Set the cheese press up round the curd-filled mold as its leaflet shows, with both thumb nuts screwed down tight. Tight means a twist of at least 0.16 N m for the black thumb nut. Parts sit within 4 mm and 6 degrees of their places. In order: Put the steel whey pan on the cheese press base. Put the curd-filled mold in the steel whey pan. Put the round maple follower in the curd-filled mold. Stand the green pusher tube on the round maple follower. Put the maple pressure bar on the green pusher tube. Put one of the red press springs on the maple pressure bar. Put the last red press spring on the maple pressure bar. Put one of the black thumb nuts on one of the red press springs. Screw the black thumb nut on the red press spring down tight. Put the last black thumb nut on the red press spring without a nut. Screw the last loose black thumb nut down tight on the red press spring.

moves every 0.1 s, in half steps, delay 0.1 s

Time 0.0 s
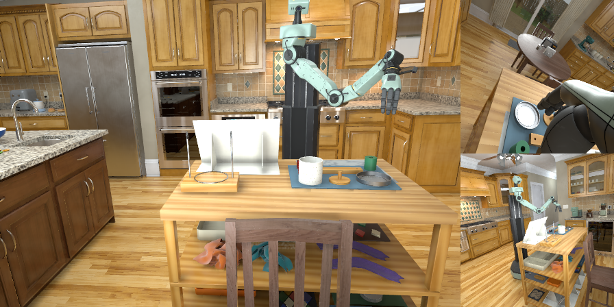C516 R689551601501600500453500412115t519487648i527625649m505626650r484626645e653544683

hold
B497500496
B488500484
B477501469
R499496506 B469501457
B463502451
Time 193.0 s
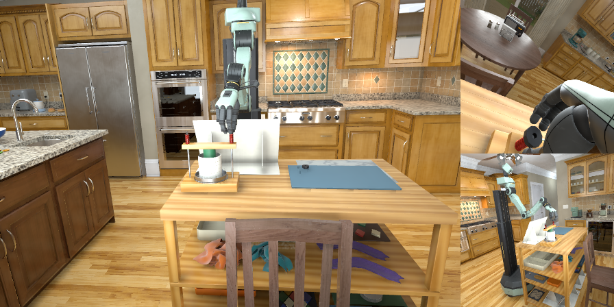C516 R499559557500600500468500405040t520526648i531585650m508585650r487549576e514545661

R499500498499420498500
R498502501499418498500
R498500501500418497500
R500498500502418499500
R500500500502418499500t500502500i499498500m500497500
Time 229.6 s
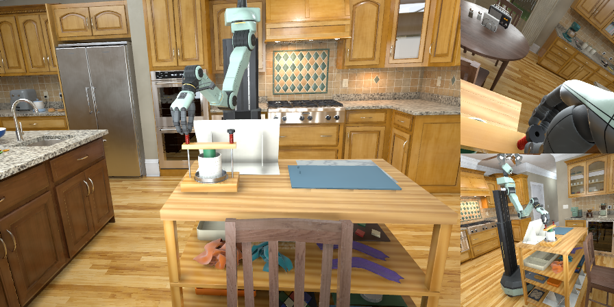C516 R452560561501600500454500411024t519535648i531578650m508579650r486551568e494541661

R500498497501576502500t503519495i498492498m499490497
R500500497501578502500t504518495i498493498m499492497
R502500499501580502500t504517495
R502500499503580500500t503516496i499494498m500493497
R500500497503580500500t502511497i499495499m500495498
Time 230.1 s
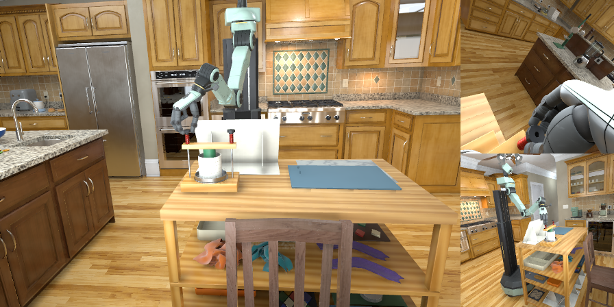C516 R452560560501600498406500466024t519535648i531578650m507578650r486552567e501537653

R499498498503578500500t500504499i500498499m500498499
R500498500503568500500t500499500i499500500m500500501
R500498500503518500500i500501500m500501500
R500498500503460500500
R500500503500428500500t500499500i500501500m500501499
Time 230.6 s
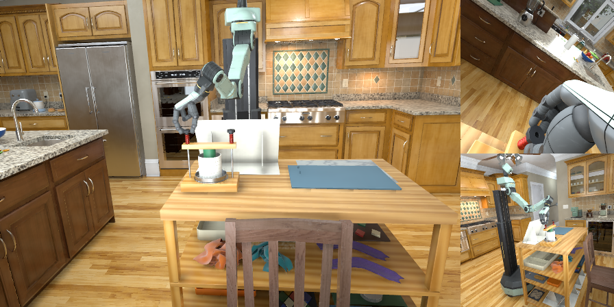C516 R451560560501600499402501521027t519533648i530579650m507580650r486552567e502525640

R501500504500420500500t500497500i500503500m500502500
R501500504500420500500t500493500i500506500m500506500r500499504
R498500501500420500500t500494500i500506500m501505500r500499506
R497502500499422498500t500497500i500504500r500499506
R498502501499422498500i500501500r500499506
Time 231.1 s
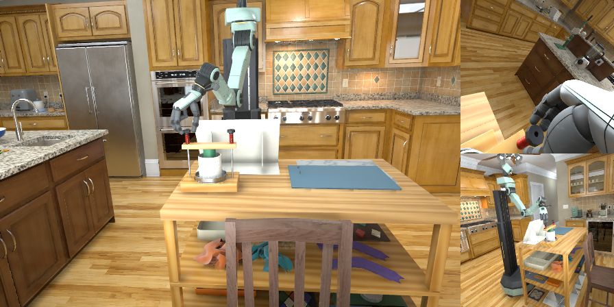C516 R452559561500600501413501450039t519527649i531585650m507585650r486551571e500538655

R500500503497422500500i500499500r500499506
R498500501499424498500r500498505
R497502500499426498500
R497502500499426498500
R497500500500424497500
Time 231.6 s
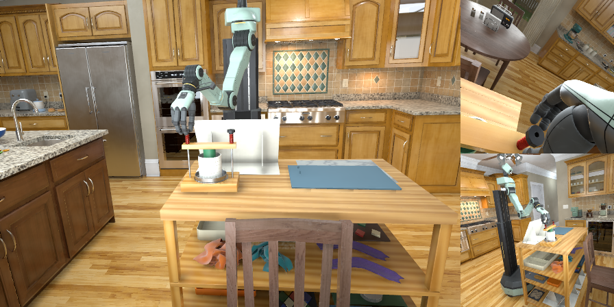C516 R452559561500600500468500405040t519526648i531586650m508586649r486548579e492540661

R497498500500424497500t500503500i500497500m500497500
R498498501500424497500t500505500i500495500m500496500
R500500500500422497500m500496500
R500500500499424498500t500504500i500495500m500496500
R500498500499428498500t500503500i500495500m500496500
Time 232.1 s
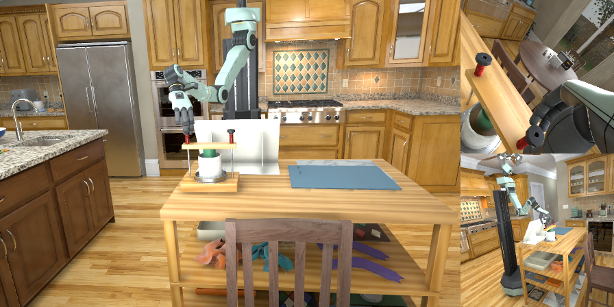C516 R452560562500600501540501408032t519531648i531581650m508582649r486548579e479530655

R498498501500462497500t500504500m500496500
R500498500502518499500t500506498m500498499
R501500502502558499500t501519495i499492497m500493497r500501497
R502500503500574500500t503528490i498486495m499489495r500500496
R503500500500578500500t503525492i498487496
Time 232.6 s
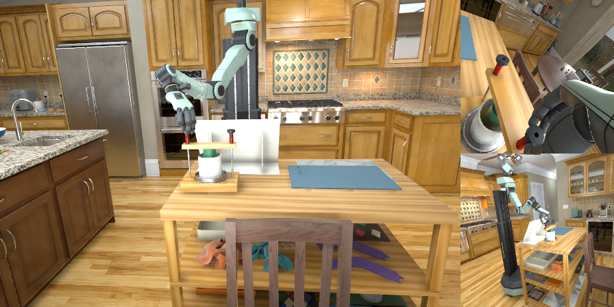C516 R452560562500600501549501413025t519534648i531578650m508578649r486548579e477527654

R502498499500578500500t504524492i498486496m499488496r500500497
R502498499498578501500t504523493r500500497
R500498500500578503500t504521494i498488497m500490497r500501497
R500498500501578502500t504520494i497489497m500492497r500501497
R500498497501576502500t503517495i497490497r500501497
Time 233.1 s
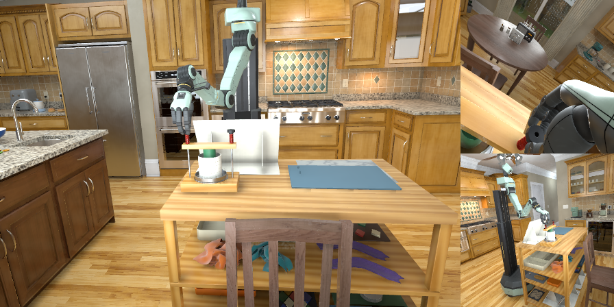C516 R452560561501600500477500403023t519535648i532577650m507578649r486549573e490540661

R500498497501576502500t503515496i498491497m500493498r500501497
R499500498501576502500t502514496m500494498r500501497
R499500498501578502500m500495498r500501498
R502498499501578502500i499492498r500502498
R502498499501578502500
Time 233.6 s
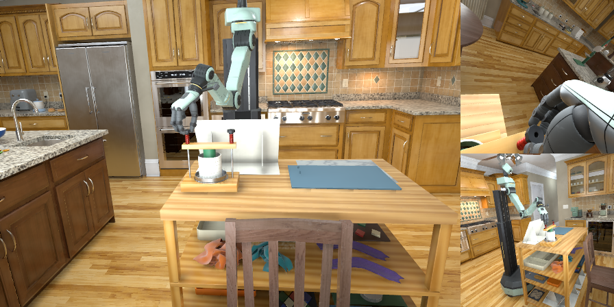C516 R452560561502600499418501443024t520534648i531577650m508577649r486550568e499539656

R502500499501580502500t503516496i498491498m500494498
R502500499503580500500t502510498i499495499m500496499
R499500498503578500500t500502500i500499500m500499500r500499500
R499500498503556500500t500499500i500500499m500501500
R500500500503498500500i500501500
